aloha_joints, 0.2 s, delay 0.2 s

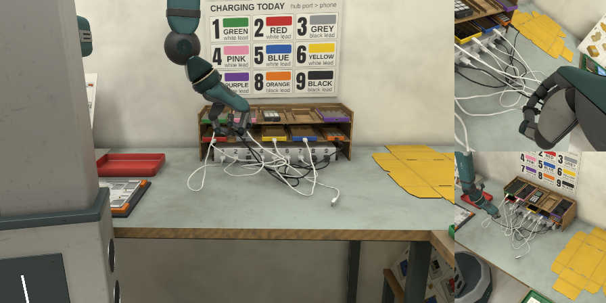R joints 86 51 134 -38 19, 114 -396 955, 19 6 -98, -19 -98 -9, 0, tips 16 36 106, 19 56 108, 6 45 62. Torso joints 854. Base. Camera -742 -262 1178, 95 -14 -29, -15 -99 -3
[1.500, 0.885, 2.338, -0.657, 0.329, 0.00, 0.016, 0.036, 0.106, 0.019, 0.056, 0.108, 0.006, 0.045, 0.062, 0.854, 0.000, 0.000, 0.000]

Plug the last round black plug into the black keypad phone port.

[1.488, 0.930, 2.381, -0.870, 0.563, 0.00, 0.017, 0.045, 0.101, 0.020, 0.046, 0.103, 0.006, 0.045, 0.062, 0.854, 0.000, 0.000, 0.000]
